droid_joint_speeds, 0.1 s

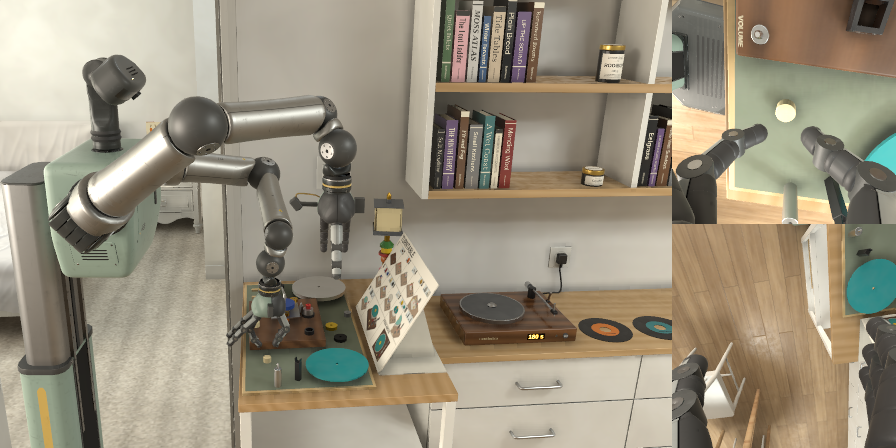R joints 133 25 -122 86 -83 39 52, 571 -199 453, 0 0 -100, 0 100 0, 126, tips 0 -75 145, 23 74 147, 0 74 147, -23 74 147. L joints 80 32 -109 112 -70 -14 -4, 401 133 72, -5 -1 -100, 99 15 -5, 27, tips 0 24 145, 23 -103 129, 0 -22 146, -23 -102 129. Torso joints 831. Base. Camera 519 -1475 954, 4 95 -32, 100 -3 2

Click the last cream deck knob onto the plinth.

[-0.02, 0.01, 0.00, 0.02, 0.02, -0.02, 0.02, 0.00, 0.000, 0.000, 0.000, 0.000, 0.000, 0.000, 0.000, 0.000, 0.000, 0.000, 0.000, 0.000, -0.13, -0.09, -0.18, -0.21, 0.24, -0.11, -0.14, 0.78, 0.000, 0.000, 0.000, 0.000, 0.000, 0.000, 0.000, 0.000, 0.000, 0.000, 0.000, 0.000, 0.012, 0.000, 0.000, 0.00]
